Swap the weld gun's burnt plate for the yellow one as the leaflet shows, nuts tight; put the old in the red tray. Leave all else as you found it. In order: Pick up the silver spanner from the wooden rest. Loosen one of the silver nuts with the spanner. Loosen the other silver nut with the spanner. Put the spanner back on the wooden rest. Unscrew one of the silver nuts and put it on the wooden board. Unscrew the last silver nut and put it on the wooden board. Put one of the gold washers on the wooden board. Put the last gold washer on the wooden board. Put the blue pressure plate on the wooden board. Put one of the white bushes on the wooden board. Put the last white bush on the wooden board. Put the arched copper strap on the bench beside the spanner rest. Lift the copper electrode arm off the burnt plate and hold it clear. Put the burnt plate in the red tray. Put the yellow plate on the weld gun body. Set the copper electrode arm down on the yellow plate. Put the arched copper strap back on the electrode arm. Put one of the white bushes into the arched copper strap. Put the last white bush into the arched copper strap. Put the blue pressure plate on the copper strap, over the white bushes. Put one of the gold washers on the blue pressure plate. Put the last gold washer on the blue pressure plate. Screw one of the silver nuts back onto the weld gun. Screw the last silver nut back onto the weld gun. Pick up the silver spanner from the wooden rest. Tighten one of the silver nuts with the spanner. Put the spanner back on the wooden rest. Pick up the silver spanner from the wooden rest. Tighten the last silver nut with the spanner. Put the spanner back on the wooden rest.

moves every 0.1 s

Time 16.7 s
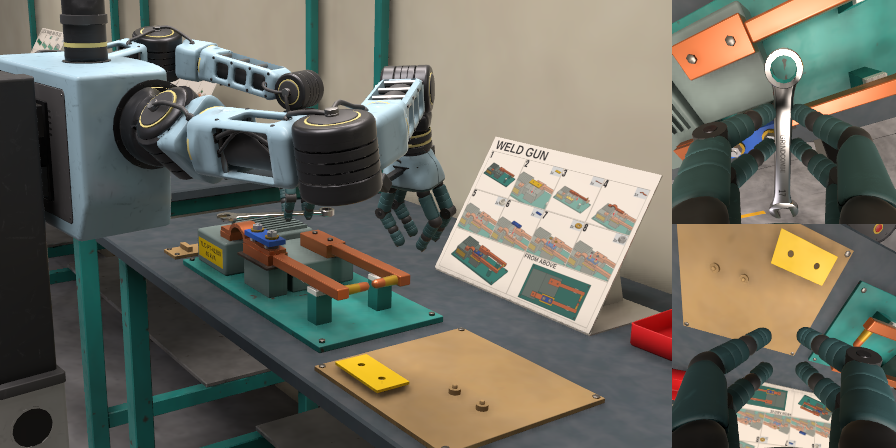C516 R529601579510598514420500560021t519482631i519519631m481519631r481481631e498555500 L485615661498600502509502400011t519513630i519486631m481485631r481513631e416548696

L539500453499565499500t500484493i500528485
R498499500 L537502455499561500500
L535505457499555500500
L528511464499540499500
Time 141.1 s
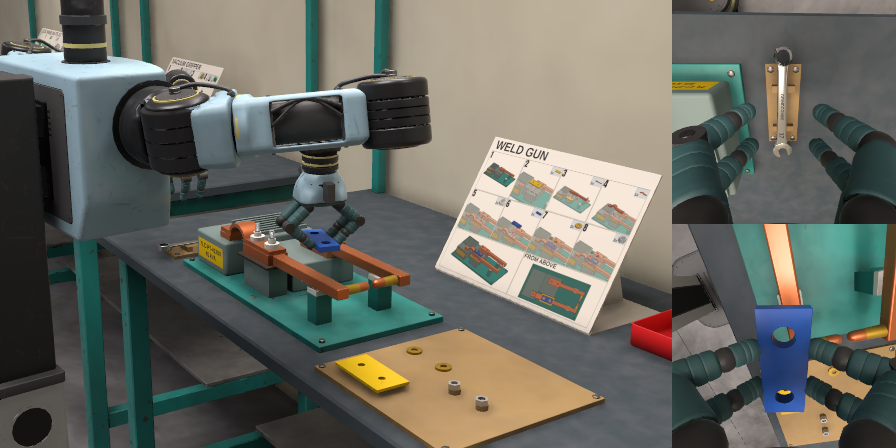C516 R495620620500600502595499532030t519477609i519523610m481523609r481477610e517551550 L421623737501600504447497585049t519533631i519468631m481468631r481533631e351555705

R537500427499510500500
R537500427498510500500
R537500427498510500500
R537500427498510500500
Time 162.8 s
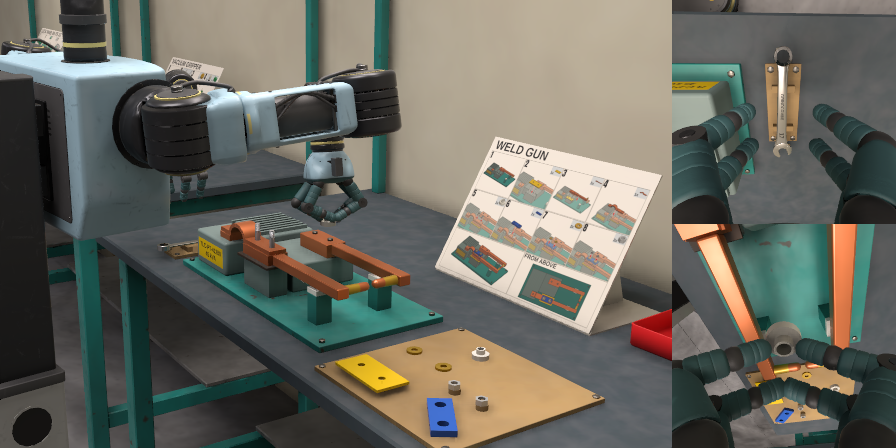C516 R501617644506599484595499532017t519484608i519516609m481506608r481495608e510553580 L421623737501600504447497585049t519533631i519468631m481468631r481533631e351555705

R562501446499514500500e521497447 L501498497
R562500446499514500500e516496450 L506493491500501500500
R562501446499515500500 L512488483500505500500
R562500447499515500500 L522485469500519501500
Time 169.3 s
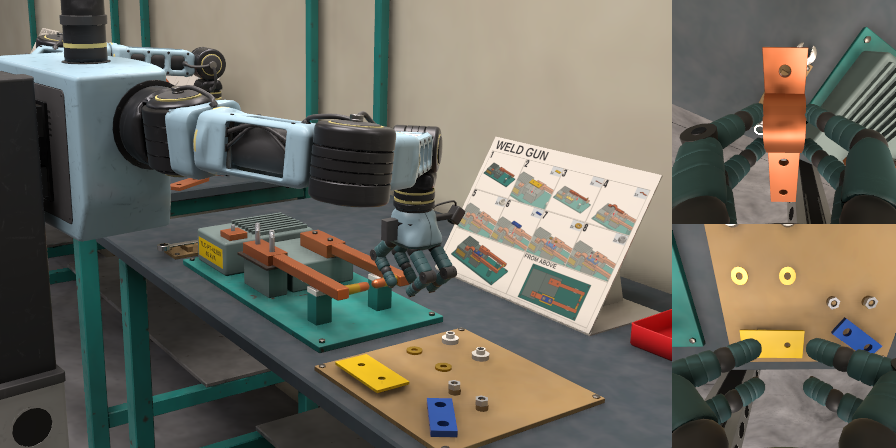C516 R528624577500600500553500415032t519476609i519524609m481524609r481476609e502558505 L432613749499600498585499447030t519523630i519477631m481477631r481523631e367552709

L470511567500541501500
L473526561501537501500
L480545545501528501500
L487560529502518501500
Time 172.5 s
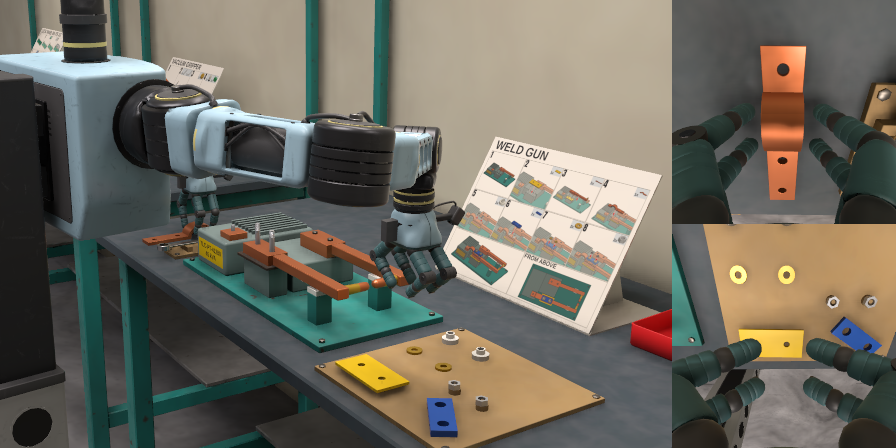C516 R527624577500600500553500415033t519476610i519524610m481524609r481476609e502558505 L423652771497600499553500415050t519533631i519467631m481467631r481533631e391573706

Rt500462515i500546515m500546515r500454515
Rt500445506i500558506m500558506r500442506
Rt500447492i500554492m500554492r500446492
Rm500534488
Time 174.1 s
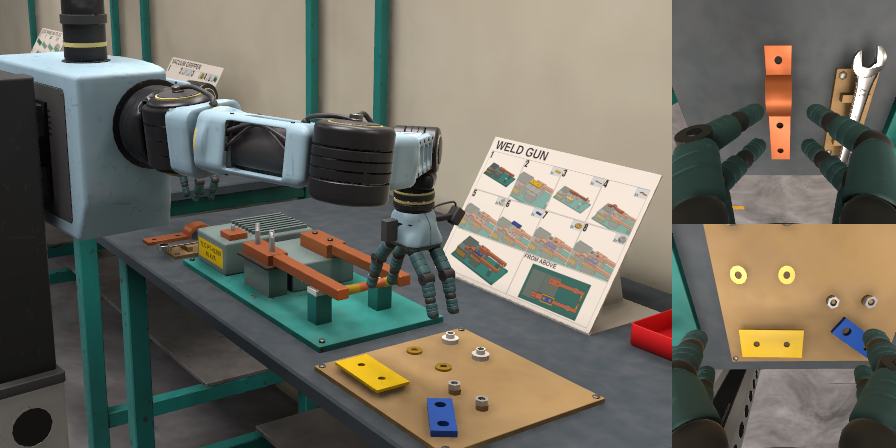C516 R527624577500600500553500415112t519428628i519573627m481574626r481427627e502558505 L424630768497600500550501414034t519526630i519476630m481476630r481524630e378560710

Rt500499499i500500501m500499501r500501500 L524452447499519499500r500504501
Ri500503499r500497499 L530469435499524500500
Rr500497499 L534484428499527500500
L535493425499528500500
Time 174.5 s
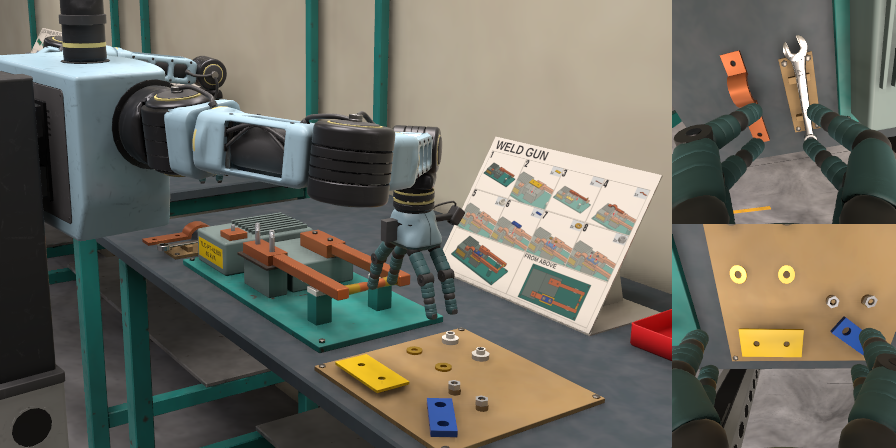C516 R527624577500600500553500415112t519428627i519572628m481573627r481428627e502558505 L433617749498600501528501404038t519527631i519473631m481473631r481527631e369553709

L536498424499528500500
L536499423498528499500e513496501
L536500423498529499500e519494501
L536500423498529499500
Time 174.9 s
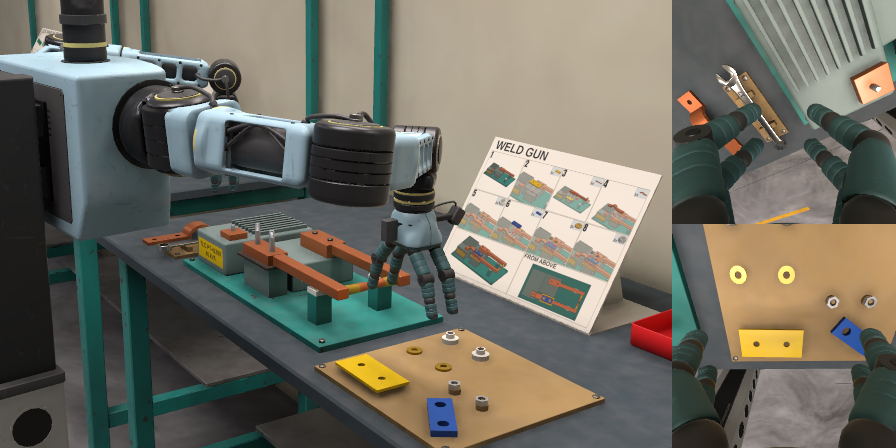C516 R527624577500600500553500415112t519427627i519573627m481573627r481427627e502558505 L445617725498600501496501400039t519528631i519473631m481472631r481528631e371552709

L536500423499529500500
L536500423499529500500
L536501423499529499500
L536500423498529499500e548495493
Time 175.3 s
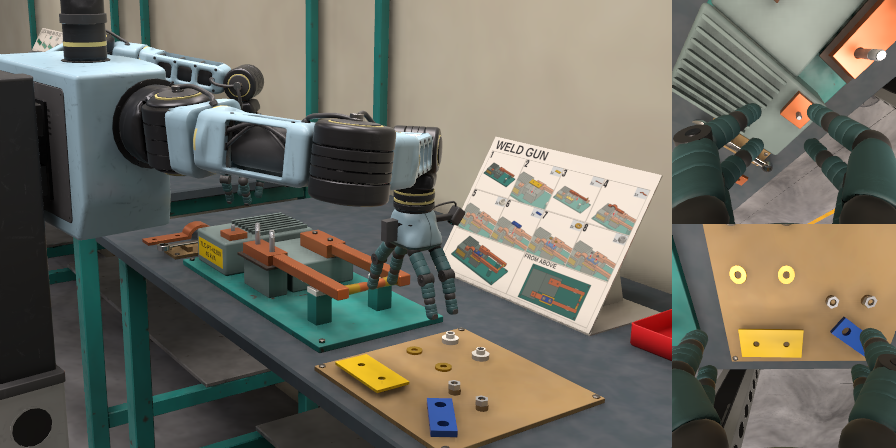C516 R528624577500600500553500415112t519427627i519573627m481573627r481427627e502558505 L457617700498600502464501407039t519528631i519473631m481472631r481528631e383550709

L535501423498528499500
L535500423498528500500
L535500423499529499500
L535501424498528499500
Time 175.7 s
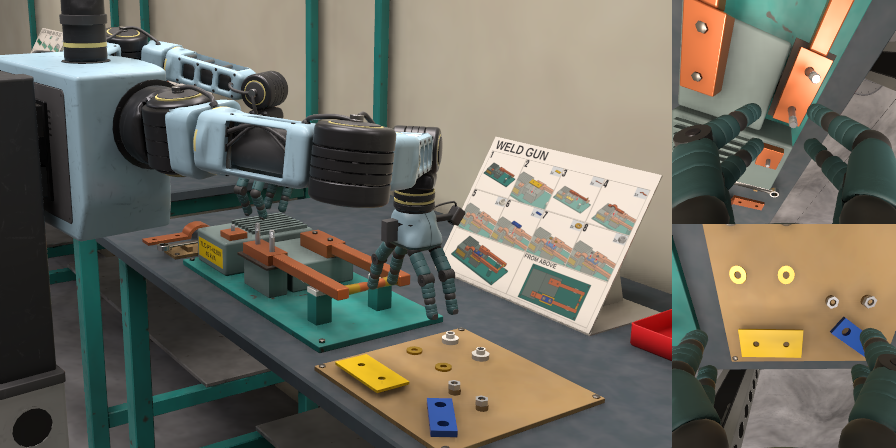C516 R528624576500600500553500415112t519427627i519573627m481573627r481427627e502558505 L469617675499600502436501423039t519528631i519473631m481472631r481528631e400549705

L534503427498527499500
L528509438498523499500e550505471
L520518454499517499500
L512524472499511499500
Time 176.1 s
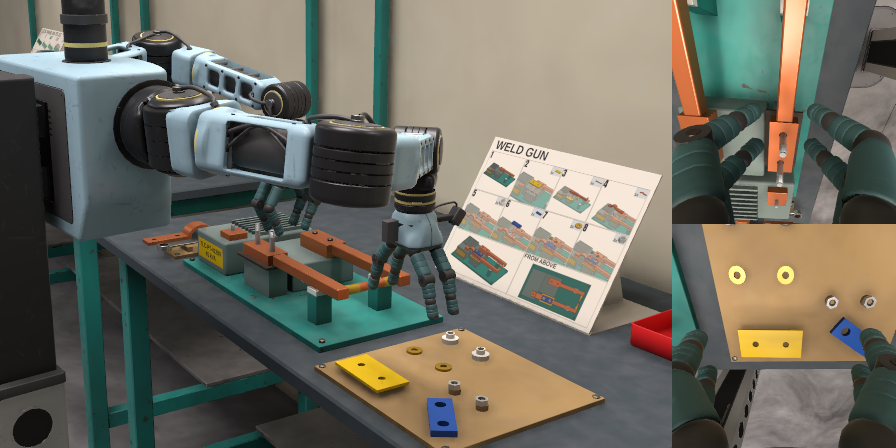C516 R528624576500600500553500415112t519427627i519573627m481573627r481427627e502558505 L479619654499600501418500443039t519528631i519473631m481472631r481528631e417550696

L505528486
L501523494
L499515498
hold
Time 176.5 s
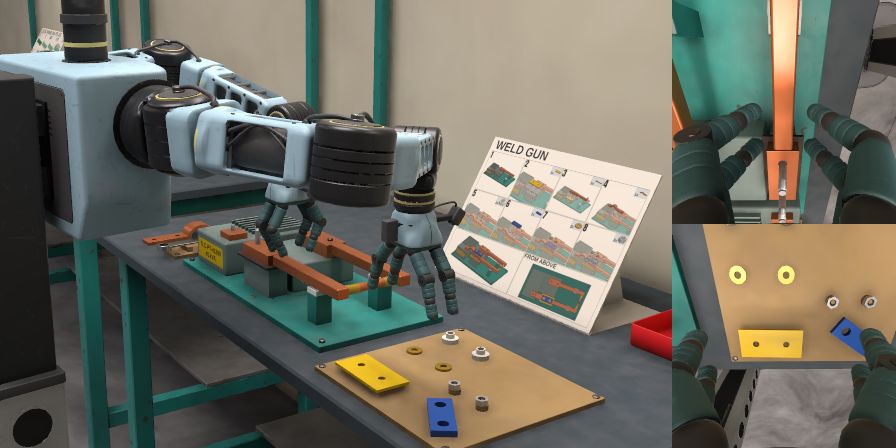C516 R528624577500600500553500415112t519427627i519573627m481573627r481427627e502558505 L480627651500600500415500447039t519528631i519473631m481472631r481528631e420554694

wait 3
L499499500
hold
R498499501
hold
R498499501
hold
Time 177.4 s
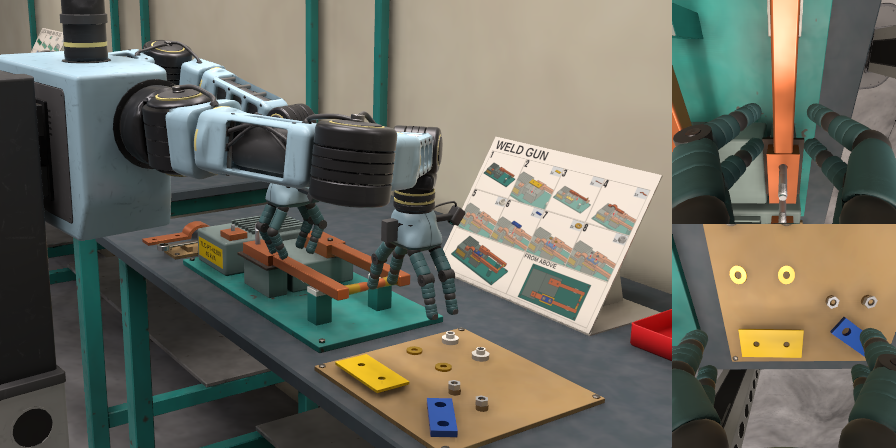C516 R528624577500600500553500415112t519427627i519573627m481573627r481427627e502558505 L481628650500600500415500447039t519528631i519473631m481472631r481528631e420554694

hold
L498509501
L498519501
L498525501
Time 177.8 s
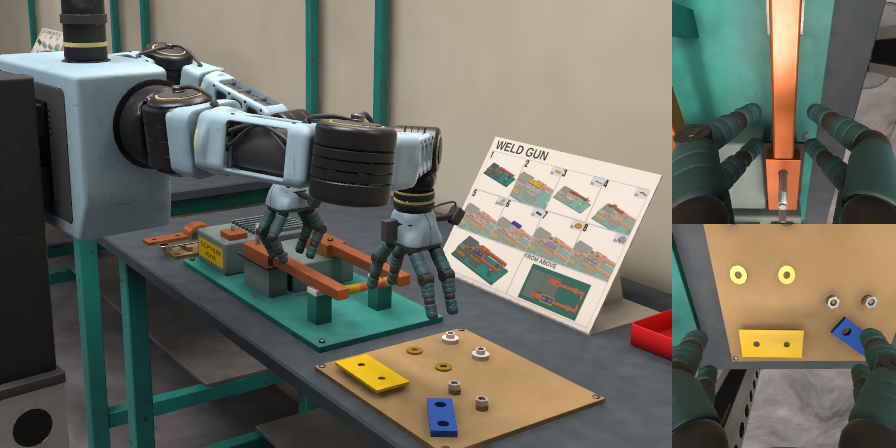C516 R527624577500600500553500415112t519427627i519573627m481573627r481427627e502558505 L481631650500600500415500447039t519528631i519473631m481472631r481528631e420555694

L498523501t500495500i500504500m500505500r500495500
L498516501
Lt500495500i500504500
Lt500495500i500504500m500504500r500495500
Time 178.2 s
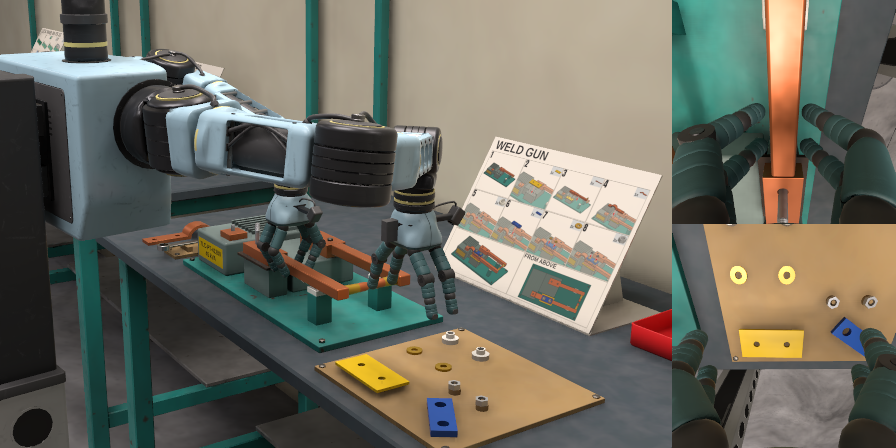C516 R528624577500600500553500415112t519427627i519573627m481573627r481427627e502558505 L481637651500600500415500447030t519523631i519476631m481477631r481523631e421558693

Lt500495500i500504500m500504500r500496500
Lt500495500i500504500m500504500r500496500
Lt500495500i500504500m500504500r500496500
Lt500499500i500504500m500504500r500496500
Lt500501500i500504500m500499500r500496500
Lt500495498i500506498m500506498r500495498
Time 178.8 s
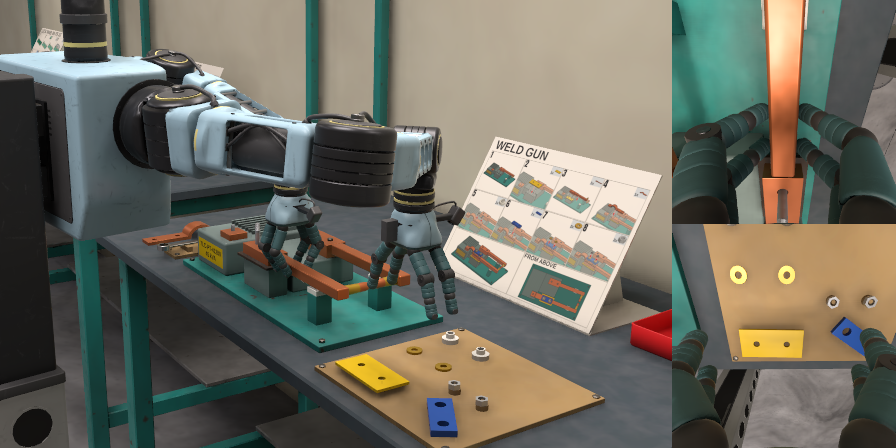C516 R528624577500600500553500415112t519427627i519573627m481573627r481427627e502558505 L480637651500600500415500447020t519518631i519481631m481481631r481518631e421558693

Lt500485495i500518493m500519493r500482493
Lt500477490i500529485m500531485r500470485
L499498500t500476489i500532482m500533482r500467482
L499495501i500532482
L499489501r500469482
L499480501t500478489
L499470500
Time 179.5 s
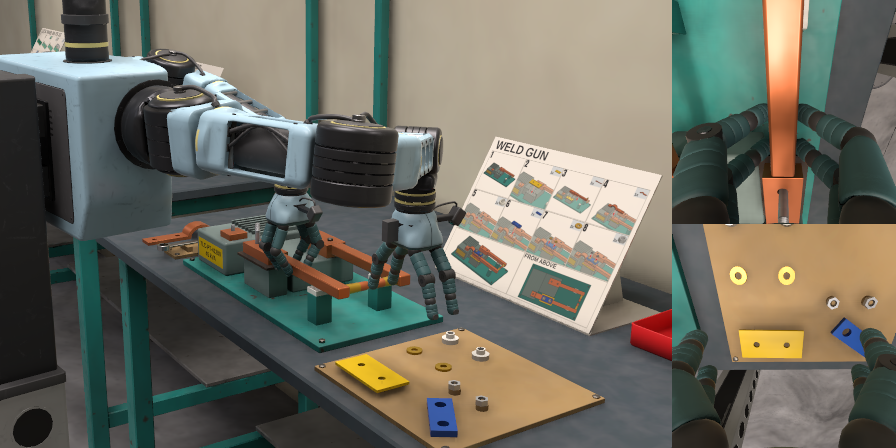C516 R528624577500600500553500415112t519427627i519573627m481573627r481427627e502558505 L481636651500600500415500447018t519516631i519482630m481482631r481516631e421558693

L498461499
L498457499
L498449499
R498498501 L497451502
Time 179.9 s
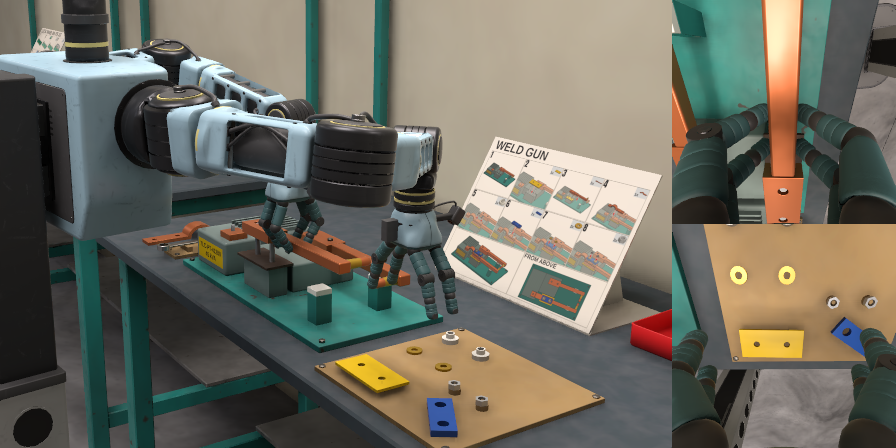C516 R528624577500600500553500415112t519427627i519573627m481573627r481427627e502558505 L481624651500600500415500447018t519516631i519482630m481482631r481516631e419553694

R494489506 L489456514500499500500
R489480514 L479465530500496500500
R478472530 L469475544500490500500e460490523
R468471546e523488535 L463484554500485500500e452495525
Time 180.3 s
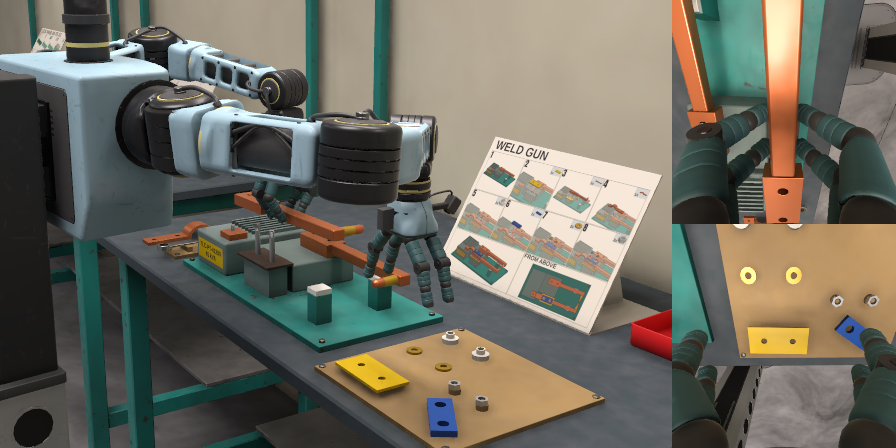C516 R525619581500600500553500415112t519427627i519573627m481573627r481427627e504557507 L476613658500600500418500443018t519516630i519482630m481482631r481516631e411548699

R460479559 L461491558500481500500e448497523
R457488565 L461494559500480500500e446499520
R455496567 L461495559500479500500e446502516
R454498568 L461495558501479500500e447502512
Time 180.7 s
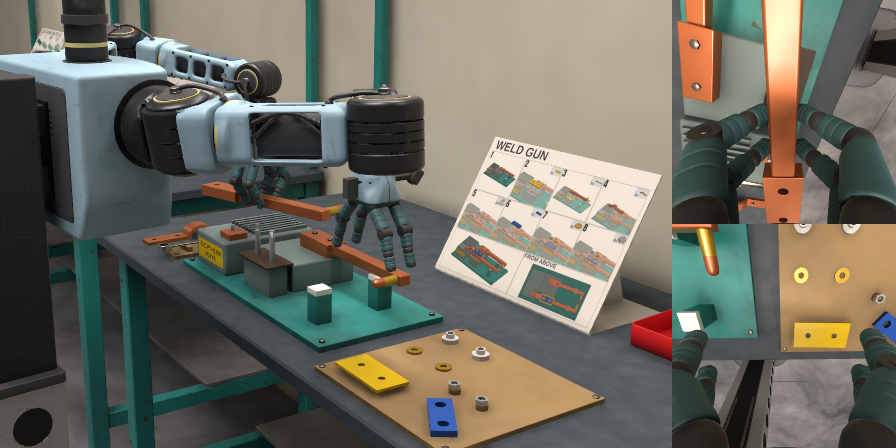C516 R513614602500600499553499415112t519427627i519573627m481573627r481427627e513553525 L464612678500600499432500427018t519516630i519482631m481482631r481516631e393548707

R453499568 L460495558501479500500e448503508
R452499568 L459495558501479501500e450505505
R452500568 L459494558500479501500e453506502
R453500568 L460494558500479500500e457505499
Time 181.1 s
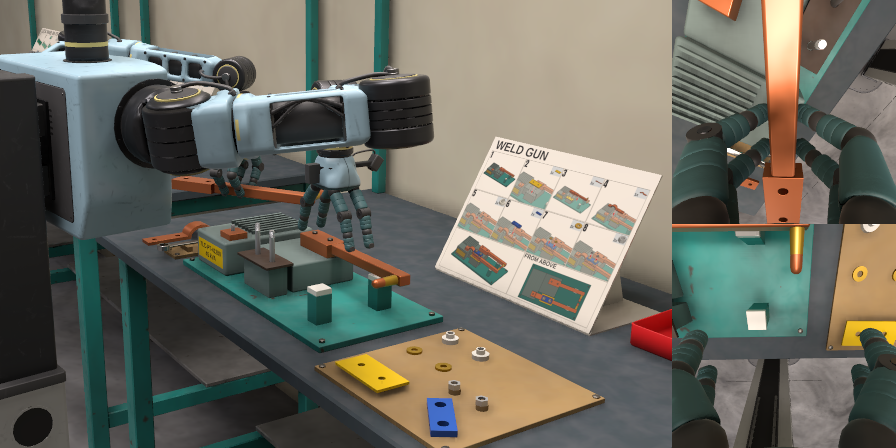C516 R498613625500600499553499415112t519427627i519573627m481573627r481427627e517550551 L451612698500600500451500413018t519516630i519482631m481482631r481516631e375550709

R454500568 L461494558501478500500e461505497
R454499568 L461494557501478500500e467506496
R454499568 L461494557501479501500e470505495
R454500567 L461494557501479500500e475505495
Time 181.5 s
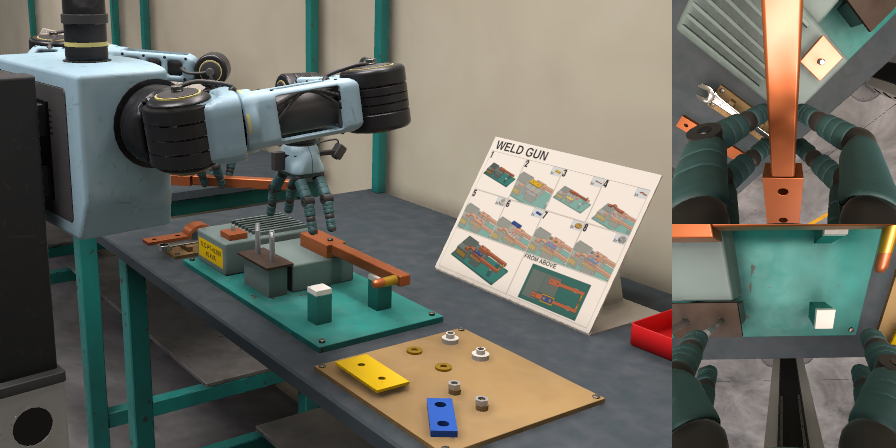C516 R483613648500600499553499415112t519427627i519573627m481573627r481427627e511550577 L439612718500600499474499404018t519516630i519482631m481483631r481516631e362552708

R454503567 L462494556501479500500e479504495
R457508563 L463493554501480500500e485502496
R468523546 L468493546501483501500
R481538525 L475493535501486501500
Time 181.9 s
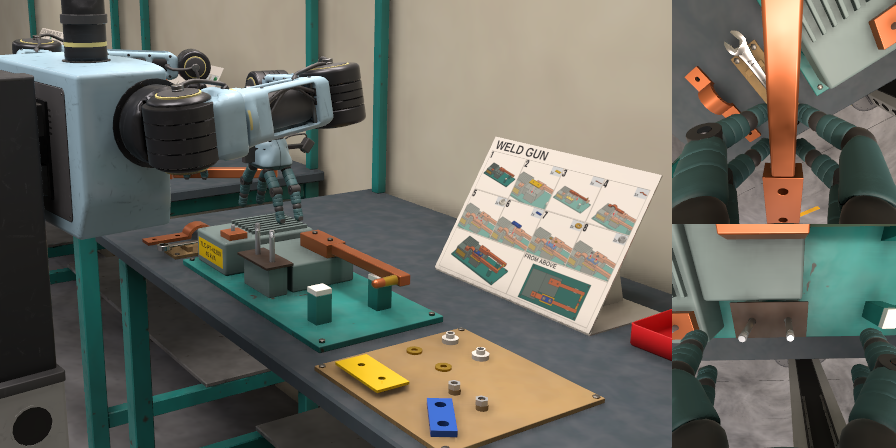C516 R469616670500600498553499415112t519427627i519573627m481573627r481427627e496553598 L427612737500600499496499400018t519516630i519482631m481482631r481516631e356553707

R493542509 L485493520
R499536500 L494492507502496500500
R501522497 L498492500
R500510497
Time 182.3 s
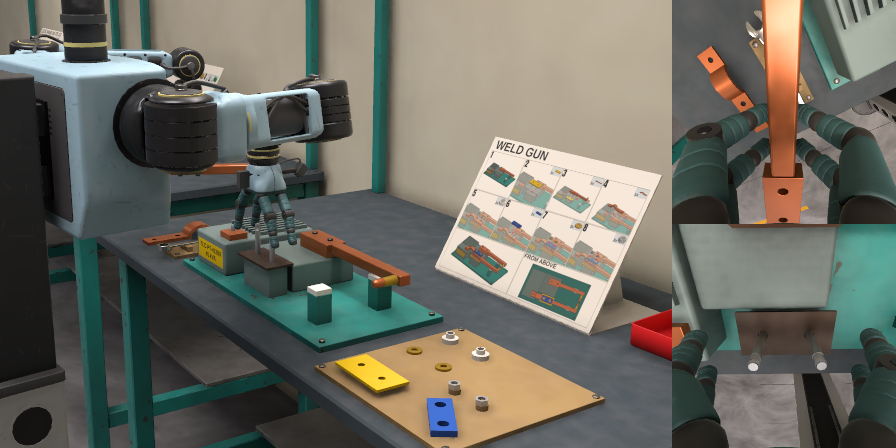C516 R467629673500600499553500415112t519427627i519573627m481573627r481427627e493559601 L423612742500600500503500400018t519516630i519482631m481482631r481516631e355553706

hold
hold
hold
hold
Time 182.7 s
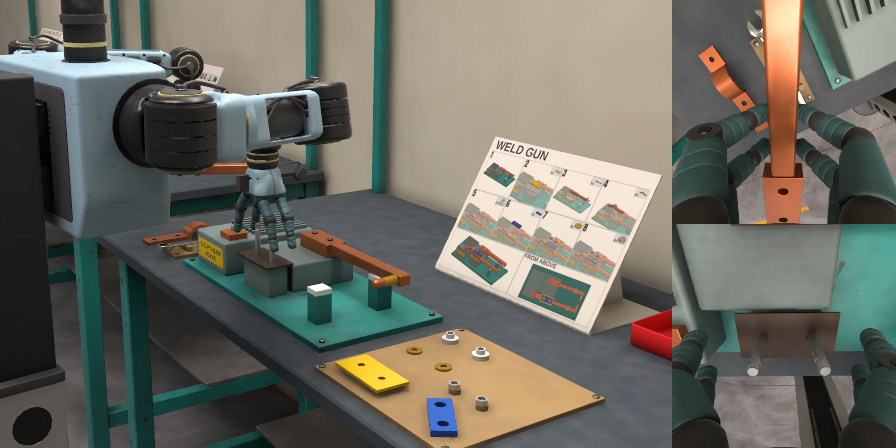C516 R467629673500600500553500415112t519427627i519573627m481573627r481427627e493560601 L423612743500600500503500400018t519516630i519482631m481482631r481516631e355553706

hold
R500499496
R500499495 L501493496
R501498494 L501492496
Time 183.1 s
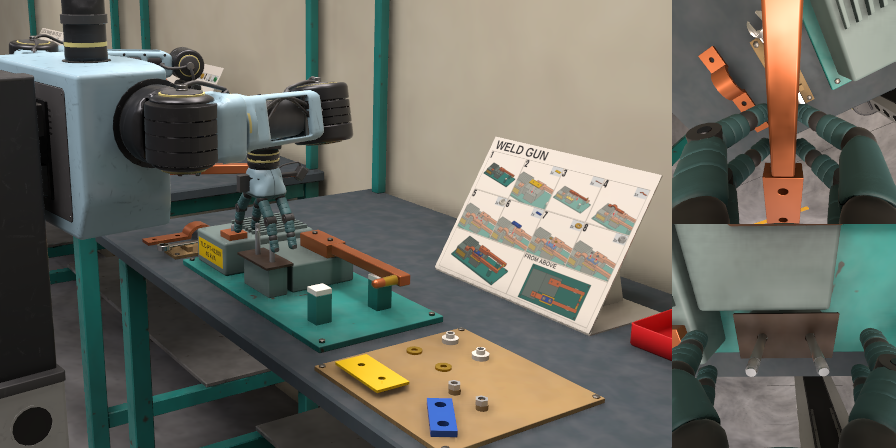C516 R467630673500600500553500415112t519427627i519573627m481573627r481427627e493560601 L423612742500600500503500400018t519516630i519482631m481482631r481516631e355553706

R501498494
hold
hold
R500499497
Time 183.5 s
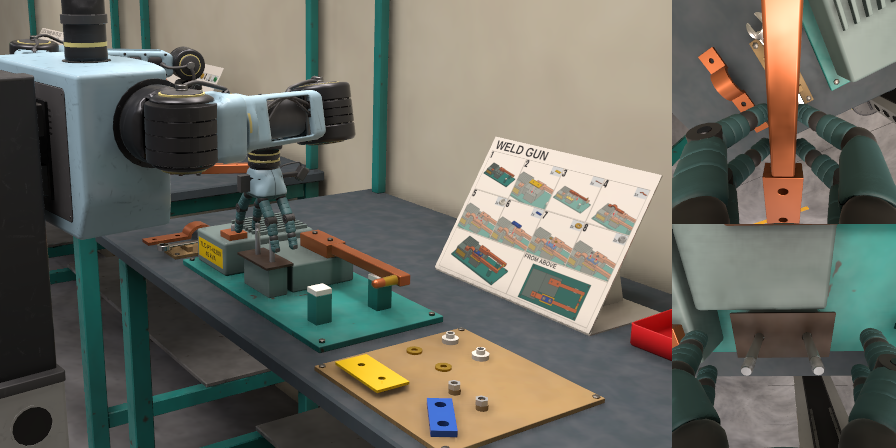C516 R468629672500600500553500415112t519427627i519573627m481573627r481427627e494560600 L424612742500600500503500400018t519516630i519482631m481482631r481516631e355553706

hold
hold
R500505497
R499512497
R499519497
